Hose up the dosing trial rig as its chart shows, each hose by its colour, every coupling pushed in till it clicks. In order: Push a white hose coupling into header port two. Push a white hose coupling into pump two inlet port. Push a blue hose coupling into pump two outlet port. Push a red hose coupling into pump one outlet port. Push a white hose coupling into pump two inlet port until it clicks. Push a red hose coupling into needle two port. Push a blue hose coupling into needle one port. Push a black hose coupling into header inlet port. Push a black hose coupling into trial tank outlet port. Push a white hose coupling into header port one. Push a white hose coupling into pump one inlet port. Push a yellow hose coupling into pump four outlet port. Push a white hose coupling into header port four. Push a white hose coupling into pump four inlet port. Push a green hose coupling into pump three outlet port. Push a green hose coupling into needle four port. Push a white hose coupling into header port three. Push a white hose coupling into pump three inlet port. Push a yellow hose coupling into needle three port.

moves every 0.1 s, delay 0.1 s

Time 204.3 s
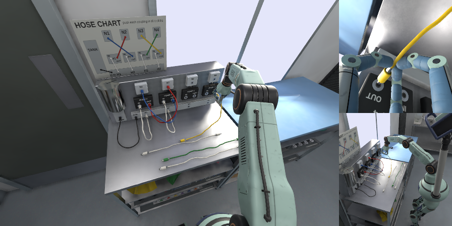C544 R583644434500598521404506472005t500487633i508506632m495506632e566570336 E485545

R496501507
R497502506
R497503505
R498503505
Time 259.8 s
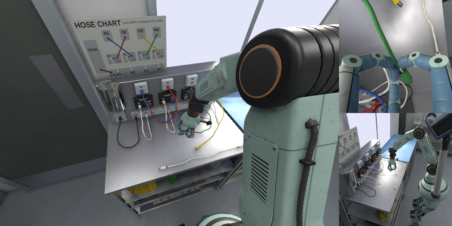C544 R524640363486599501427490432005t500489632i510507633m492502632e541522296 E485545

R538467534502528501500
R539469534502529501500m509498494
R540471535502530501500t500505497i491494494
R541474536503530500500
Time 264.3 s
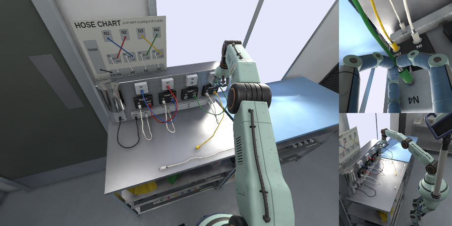C544 R577617437507597525426488566004t500489632i512503633m494499631e560567336 E485545

R499494502508499502500
R498491501510499503500t500506496
R497492503511498503500
R496494505512498504500
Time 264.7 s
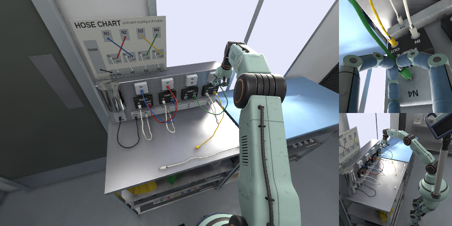C544 R577615437503593537425478563004t500489632i512503633m494499631e560553329 E485545

R495497507513498504500
R495499508511499503500t500505497i489498494m507501496
R494499509508499502500t500504498i491501496m504502498
R494499511505500501500i491501496
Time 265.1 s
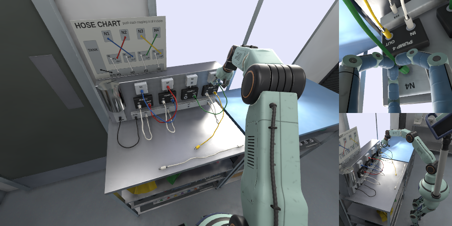C544 R576614439498586551425465556006t500488632i514500633m493498631e560546324 E485545

R495499511i490501496m505502498
R495498510t500506497i488502495m506502497
R494498509m507502497
R493501508t500507497i486502494m508502496
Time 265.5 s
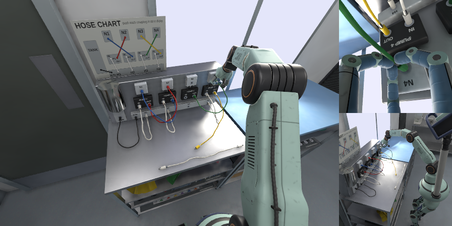C544 R575613441498586551426464556006t500488632i514499632m493498631e560546324 E485545

R493505505
R496506506t500505498i489503496m506503498
R499506507t500504499i490503497m505503499
R501504507
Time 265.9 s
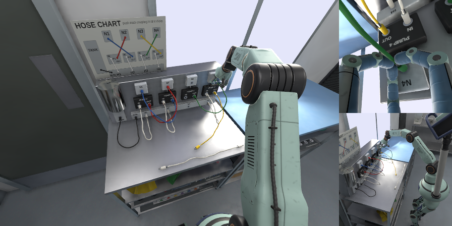C544 R575613441498585552426464556006t500488632i514499632m493498631e560547325 E485545

R501502507t500505498i489503496m506502498
R498501507i488502495m507502497
R495501506t500506498i487502495
Rt500506497i486501494m508501496
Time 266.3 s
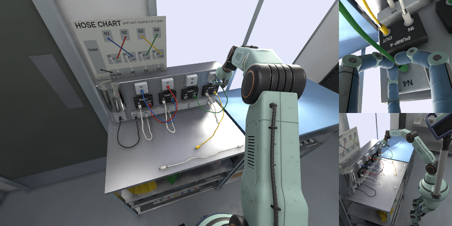C544 R575613441498586552426464556006t500489632i514499632m493498631e560547325 E485545

Rt500507497
hold
hold
R497502503t500505498i490498495m506500497
R498502499499500500500t500499499i496502497m498504499
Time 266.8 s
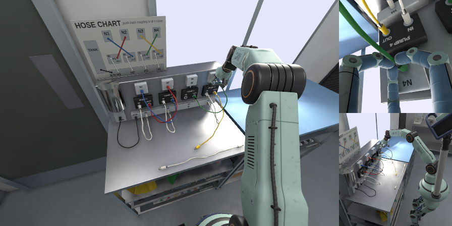C544 R575613440498586552426464556006t500489632i514499632m493499631e560546324 E485545

R500500496494500499500t500492500i504506499m490509501
R502498493489501497500t500489501i507508500m488510502
R503497490484502495500t500489502i504512501m489510503
R504496489483503495500t500495501i502508501m494506501
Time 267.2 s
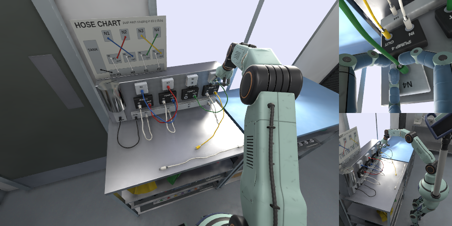C544 R576612436502592539425476562025t500479632i519507632m482508633e560550327 E485545

R503497493488502497500t500499500i500504500m499503500
hold
hold
hold
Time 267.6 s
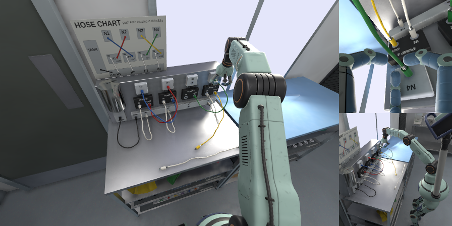C544 R577612434505596529426484565029t500478632i519511632m481511633e560556330 E485545

R502494490499507500500
R504488478498515501500
R507488463497520501500
R511494452496523502500
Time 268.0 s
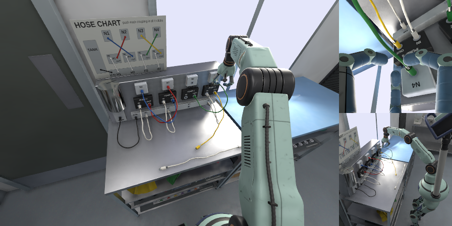C544 R580608422510596524443485581028t500478632i519511632m481511633e559546324 E485545

R515502446497523503500
R517509443497521503500
R517514442496520503500
R517518443496520503500
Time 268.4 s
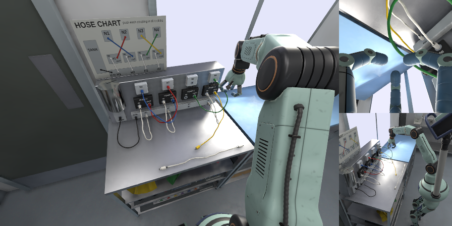C544 R586612401512598518469486594028t500478632i519511632m481511633e558530308 E485545

R517522445497522503500
R517525447497523503500
R517529450498526503500
R517533452498530504500
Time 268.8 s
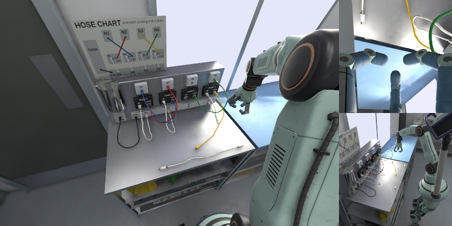C544 R595625375512599511510488599028t500478632i519511632m481511633e559523297 E485545

R516537457499532504500
R514541464499532503500
R511546473499529502500
R508549481500523501500
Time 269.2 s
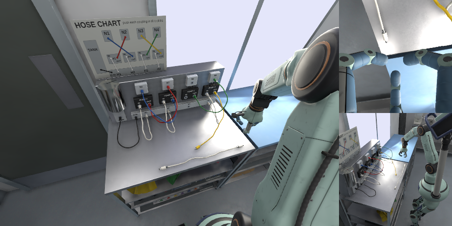C544 R600641362511599505549490586028t500478632i519511632m481511633e563524298 E485545

R505545489500515501500
R503540494500509501500
R501532497500505500500
R500525499
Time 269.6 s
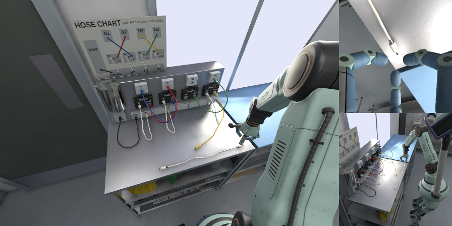C544 R602659358510599503563491577028t500478632i519511632m481511633e568531306 E485545

R500514500
hold
hold
hold
R495510495500503500500
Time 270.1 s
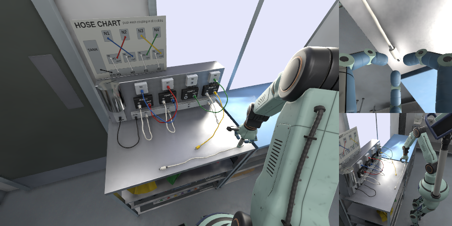C544 R602662358510599503563491577028t500478632i519511632m481511633e569533308 E485545

R490520491500506500500
R491525492501506500500
R494524494501505500500
R497521496
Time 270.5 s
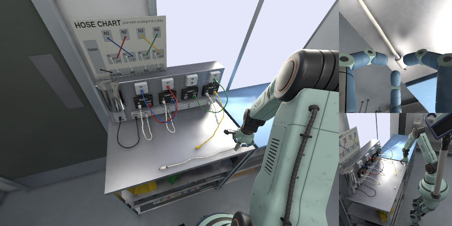C544 R598672355510599503569490571028t500478632i519511632m481511633e570536312 E485545

R499516499500501500500
R500509500
hold
Ri500500501
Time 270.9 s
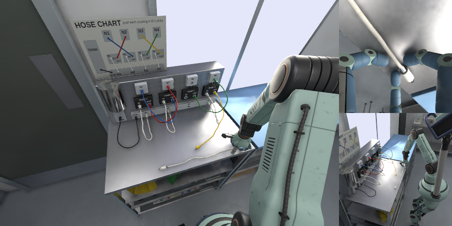C544 R598676355510599503570491571027t500479631i519511632m481511633e570539315 E485545

Rt500498503
Rt500503503i497498501m504497500
Rt500503502
Ri496497501m504497500
Rt500502502i496497501m505498500
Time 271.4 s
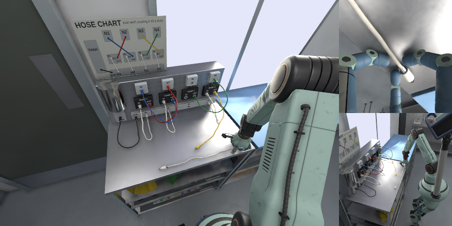C544 R598676354510599503570491571021t500482631i516510632m484509633e571539315 E485545

Ri496498501m505498500
Rt500502502i496498501m505498500
Rt500502502i496498501m505497500
Rt500503501i496497500m505497500
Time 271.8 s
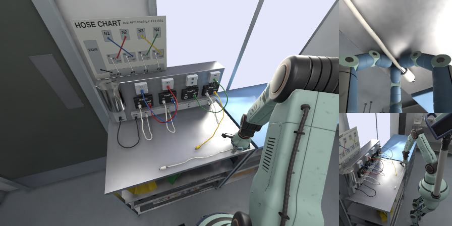C544 R598676355510599503570491571011t500485632i511507633m489506633e570539315 E485545

Rt500503501i496497500m500500499
Rt500504501i500499500
Rt500504501
Rt500499500i499499499m502500499
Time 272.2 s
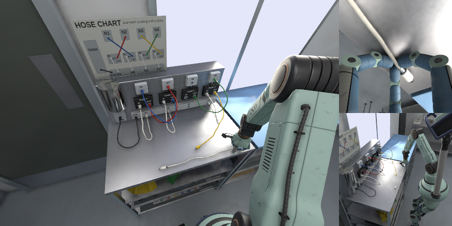C544 R598676355510599503570491571009t500488632i511507633m488505633e570539315 E485545

Rt500500499i496496497m506498497
Rt500503498i493495495m509496495
Rt500505498i491494495m509496494
hold
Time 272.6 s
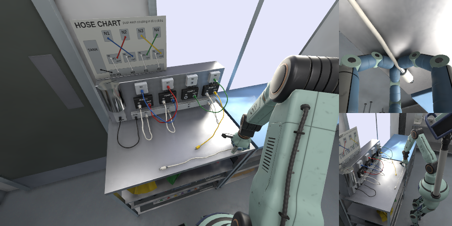C544 R598676355510599503570491571006t500489631i510507631m491503631e570539315 E485545

hold
R501499500
R500494500
R499484500500498500500t500503499i493495496m507499497
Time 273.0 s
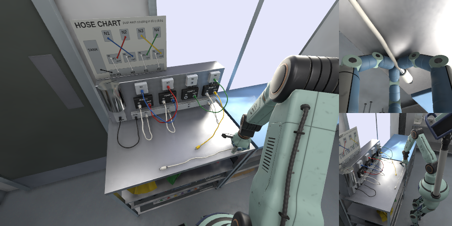C544 R598676354510599503570491571005t500489631i510507632m491502631e570538314 E485545

R496475499499494499500t500501499i495496497m504500498
R489470497497486498500t500501500i496497498m504501499
R482468496496478497500
R477471495495472496500t500502499i495496497m504500498
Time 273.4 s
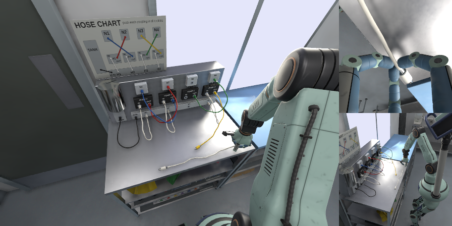C544 R594663353513599502554491584006t500489632i510507633m491502632e564530306 E485545

R473476494495469494500t500503498i494496496m505500497
R471480495496467493500i493495496m506499496
R469483496496466493500t500504498i492495495m507499496
R466486497497467493500t500505497i492494494m508498495
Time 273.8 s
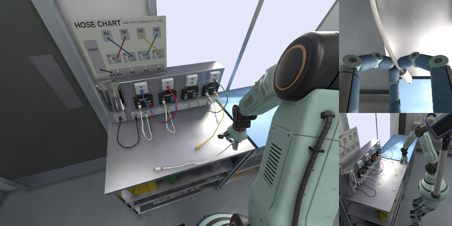C544 R581653351522598505507494600006t500489632i510507633m491502632e554523298 E485545

R462487499498467493500i491494494
R457488504499466493500m509498495
R453490512500467493500
R452494526500471494500
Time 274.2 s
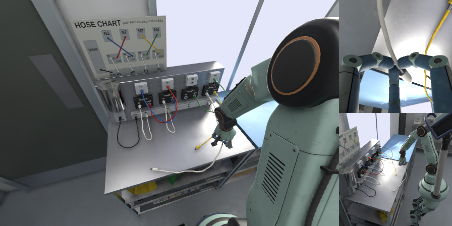C544 R566649352527595514464497593005t500489632i510507632m491502632e545519291 E485545

R455498538501475495500m509498494
R462503549501481497500t500505497
R471506554501487498500
R478509557501490499500
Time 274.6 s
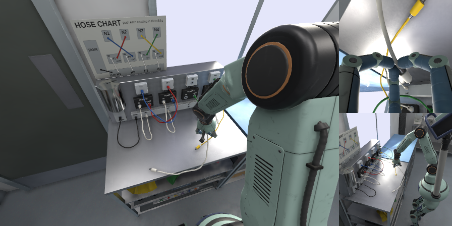C544 R546648373528593525433500574005t500489632i510507632m491502632e539525301 E485545

R483511560502492499500
R488515560502495499500
R492519558501496500500
R497521552
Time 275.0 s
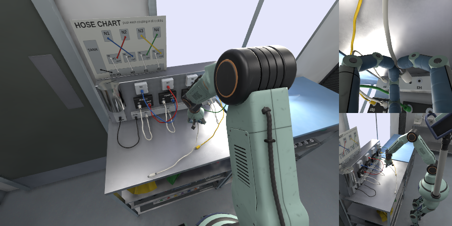C544 R540653395527592528427501568005t500489632i510507632m491502632e535539317 E485545

R501522545502499500500
R503520535502499500500
R504519528
R505515521
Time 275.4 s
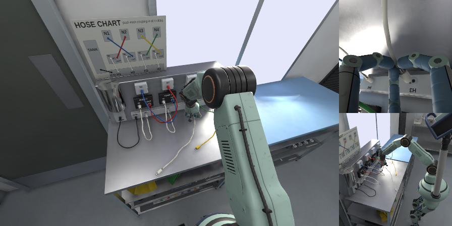C544 R540663415527592529425501567005t500489632i510507632m491502632e535553328 E485545

R504512514t500504498i492494495m507499496
R503506507i493495496
R501502502t500502499i495496497m504501498
hold
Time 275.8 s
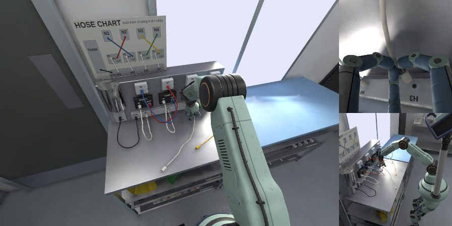C544 R541666418527592530425500567005t500489632i510507633m491502632e535557331 E485545

Ri495496497
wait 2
R498500503
R496500506
R495500508
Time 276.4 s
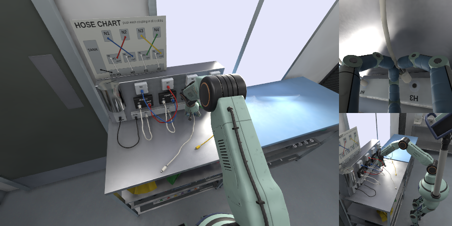C544 R540666420527592530426500567005t500489632i510507633m491502632e535558331 E485545

R496499507
R498500506
R500502506
R501502506
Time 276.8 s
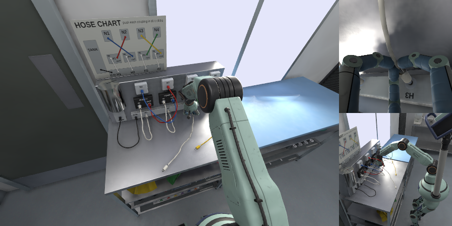C544 R539667422527592530425500567005t500489632i510507633m491502632e534561333 E485545

R501501506
R500501505
R499500504
Rt500503498m506500497
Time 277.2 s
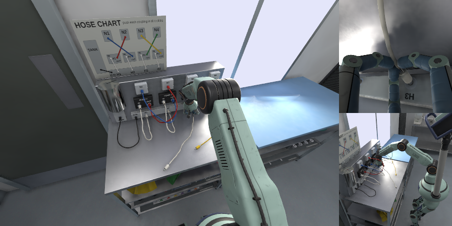C544 R539667424527592529426500567005t500489632i510507633m491502632e534563334 E485545

R499499503t500504498i493495496
Rt500505497i492495495m507500496
R499500502
Rt500506496i490495494m508499495
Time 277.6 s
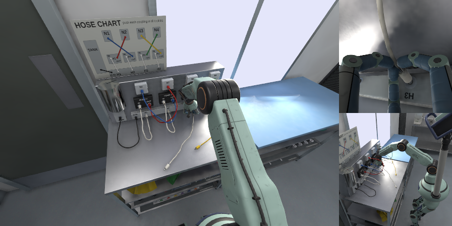C544 R539667425527592530425500567005t500489632i510505633m492500632e534563334 E485545

hold
R499498502503499501500
R498496501505498502500
R497495501506497502500
R497495503507497502500
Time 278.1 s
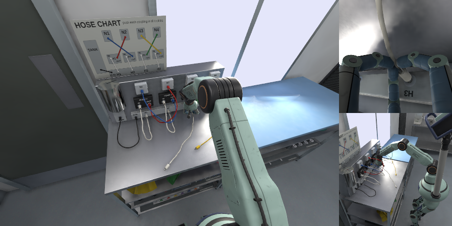C544 R539666425524590535424495565005t500489632i510505633m492500632e535560332 E485545

R497496505508497502500i490495494
R496498507508497502500
R496499508507497502500
R495499510505498502500
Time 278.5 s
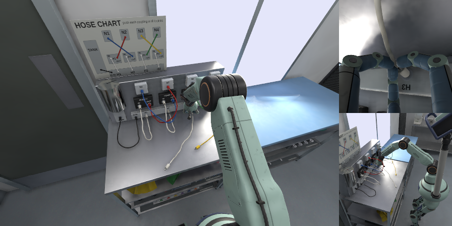C544 R537665427520586546421486560004t500489631i511503632m492498631e535557331 E485545

R496499511503499501500m508501495
R496499512
R495497511
R496497506
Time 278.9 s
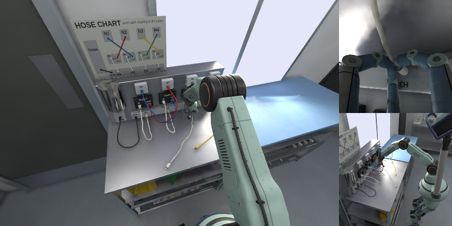C544 R537664429519586547421485560005t500488632i512501632m493497630e535558332 E485545

R495500506
R494503505
R497504506
R500504507
